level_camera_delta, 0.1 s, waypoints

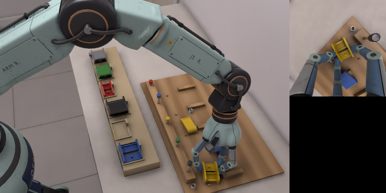R 193 757 465, 0 95 -32, -51 28 82, 32, tips 0 -14 146, 39 23 147, -12 6 147. Base. Camera 794, 0 73 69, 100 0 0

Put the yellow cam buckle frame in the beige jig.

R499479499500500500495t500506500i500499500m504501500 B500500500
